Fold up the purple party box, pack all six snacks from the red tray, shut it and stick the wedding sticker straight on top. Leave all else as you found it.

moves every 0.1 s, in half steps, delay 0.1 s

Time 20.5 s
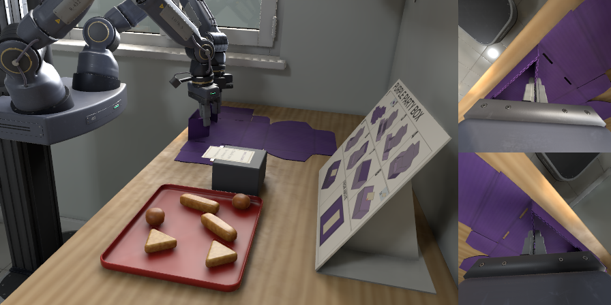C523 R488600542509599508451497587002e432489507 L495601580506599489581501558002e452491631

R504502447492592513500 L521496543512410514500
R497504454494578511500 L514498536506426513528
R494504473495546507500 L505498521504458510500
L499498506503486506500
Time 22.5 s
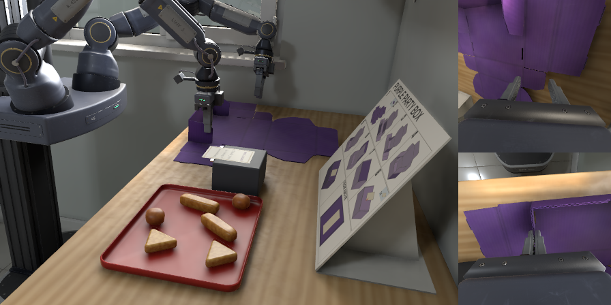C523 R489600530504600509520490598002e432489506 L532591599490592463520538590058e464515636

L511544468488500502500
L499518468
L495502479
hold
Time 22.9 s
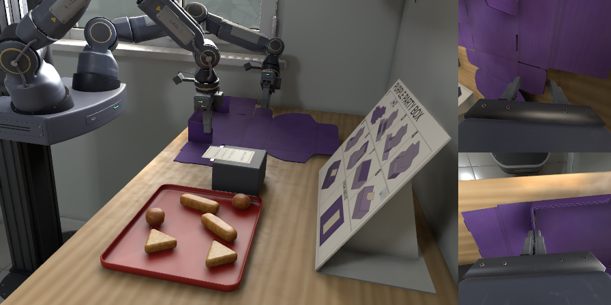C523 R489600530504599513520486597002e432489504 L536601594488588454519548586058e469527633

hold
hold
R495512497502500502506 L502490498506500499497
L503482493514500498500
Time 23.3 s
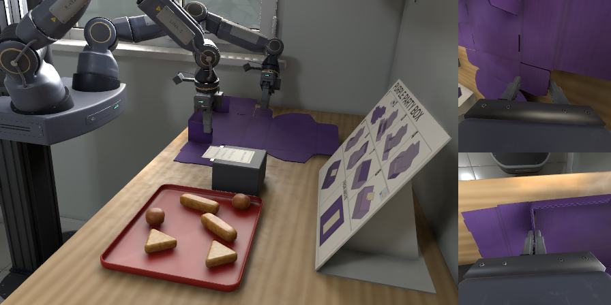C523 R489600530504599513520486597002e432489504 L536601593488588454519547586058e469526633

R495512497500502502500 L502476488520500497500
R496510499499502504500 L501476484522500496500
L501480482522502496497
R496510501496500503500 L501486480524502496500
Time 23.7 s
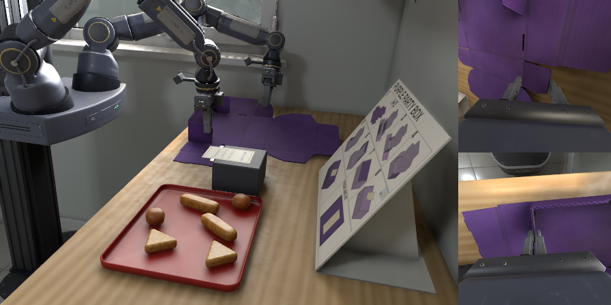C523 R489600530503599513520487597002e432489504 L537597591490594468520533592053e469521628

R496512501494500503500 L500492476524500496497
R496512503494500503500 L500496474522500496500
R496512503494500501500 L502502473520500497497
R496512503494500501500 L502510473520500497500
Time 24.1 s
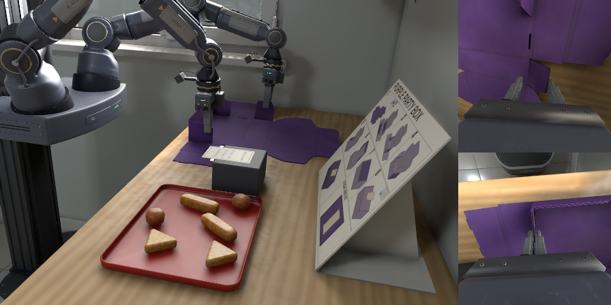C523 R489600530502600508521492597002e432490507 L537596586493598484521517596047e469517619

R496512501492500501500 L500516474518500497497
R496512501492500501506 L498518478516500497500
R496512501494500501500 L499520480514500498497
R494512501494498501524 L499518482510500498500
